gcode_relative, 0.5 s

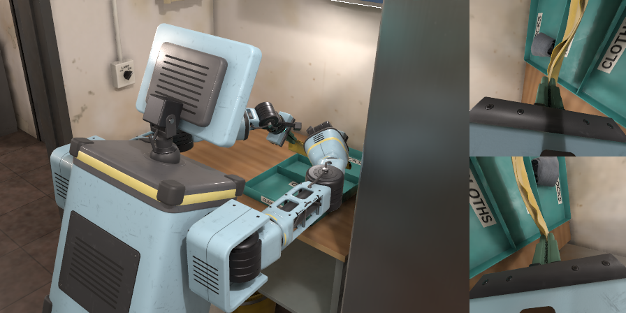R 795 -89 154, 73 3 -68, 68 -2 73, 3. L 802 117 153, 73 -6 -69, -69 1 -73, 3. Base. Camera -597 -786 969, 67 57 -47, 64 -76 0

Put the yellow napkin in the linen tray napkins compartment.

T1 G91 G1 X0.2 Y0.1 Z-51.7 A0.0 B0.0 C0.0 S0.0
T2 G91 G1 X0.0 Y0.5 Z-51.4 A0.1 B0.7 C0.0 S0.0
